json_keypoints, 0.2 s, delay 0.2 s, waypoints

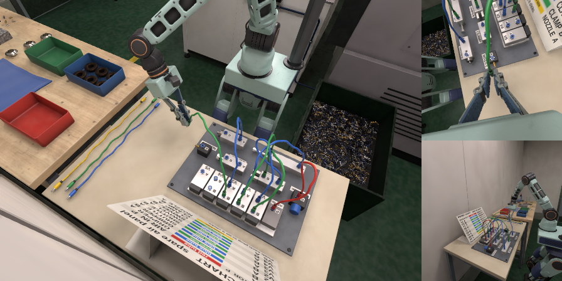R 417 -101 1002, 1 47 -88, 100 -3 0, 11. Base. Camera 860 223 1651, -51 -25 -82, -49 87 4
{"arm": {"points": [415.4, -156.6, 1107.9, 401.6, -100.2, 1001.8, 432.3, -101.3, 1001.7]}, "base": [0.0, 0.0, 0.000]}

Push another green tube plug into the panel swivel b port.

{"arm": {"points": [342.8, -119.6, 1084.7, 333.2, -38.6, 996.1, 353.2, -38.6, 996.1]}, "base": [-0.3, -0.3, 0.000]}
